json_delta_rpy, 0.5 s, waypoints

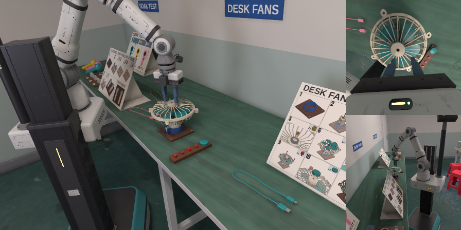R -77 -462 178, 1 0 -100, -53 -85 0, 40. Base. Camera -1034 -479 603, 89 2 -46, -4 -99 -11

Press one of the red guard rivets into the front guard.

{"arm": {"position": {"x": -151.6, "y": 3.5, "z": -62.7}, "rotation": {"roll": -0.2, "pitch": 0.1, "yaw": -6.7}, "grip": 0.25}, "base": {"forward": -0.2, "left": 0.0, "turn_left": 0.0}}
